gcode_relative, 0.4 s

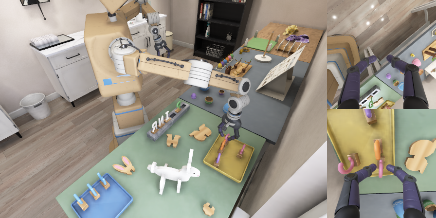R 452 -493 846, 0 0 -100, -46 89 0, 23, tips 0 -20 146, 0 20 147. L 369 260 958, 35 -2 -94, 94 1 35, 23, tips 0 20 146, 0 -20 147. Base. Camera -12 -940 1547, 21 72 -66, 95 -30 -2

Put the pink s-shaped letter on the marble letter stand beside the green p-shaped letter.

T1 G91 G1 X0.0 Y0.6 Z-4.2 A0.0 B0.0 C0.0 S22.9
